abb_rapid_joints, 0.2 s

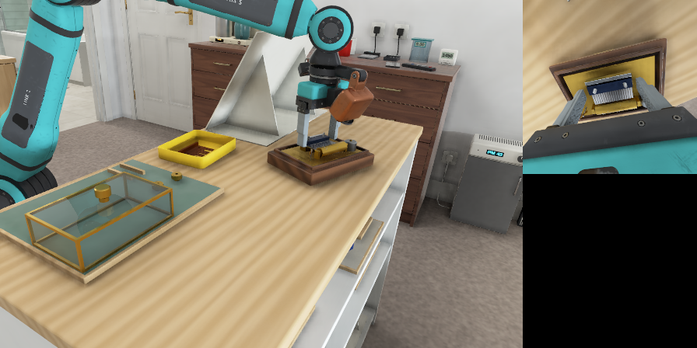R joints -16 20 83 0 77 42, 823 218 63, 0 0 -100, 44 90 0, 86. Camera 1044 -548 334, -38 82 -42, 90 44 5
MoveAbsJ [-16.0,19.7,82.7,-0.3,77.4,42.1], vmax, fine, tool0;
g_MoveTo 86.1;

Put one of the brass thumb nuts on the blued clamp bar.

MoveAbsJ [-15.8,19.1,81.5,-0.2,79.1,41.9], vmax, fine, tool0;
